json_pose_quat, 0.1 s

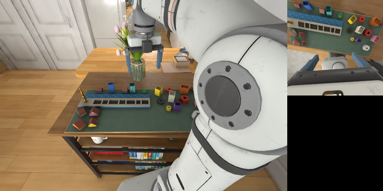R 429 11 312, 0 0 -100, 0 -100 0, 110. Base. Head -15 42. Camera 4 128 553, 72 -19 -67, -26 -97 0
{"arm": {"position": [0.429, 0.011, 0.312], "rotation": [0.000, 1.000, -0.002, 0.001], "gripper": 0.110}, "base": [0.000, 0.000, 0.000], "head": [-0.263, 0.732]}

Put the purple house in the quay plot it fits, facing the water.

{"arm": {"position": [0.429, 0.005, 0.310], "rotation": [0.000, 1.000, -0.006, 0.001], "gripper": 0.070}}
